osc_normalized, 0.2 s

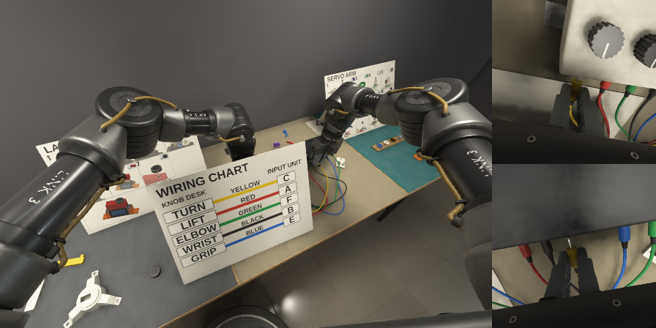R 650 -334 45, -4 11 -99, 35 -93 -12, 10. L 541 -53 47, -9 -16 -98, 35 -93 12, 10. Base. Camera 129 -7 630, 67 -5 -74, -7 -100 0

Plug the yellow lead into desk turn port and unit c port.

[0.000, 0.002, -0.008, 0.000, 0.000, 0.000, 1.00, 0.004, -0.001, -0.010, 0.000, 0.000, 0.000, 1.00, 0.000, 0.000, 0.000]
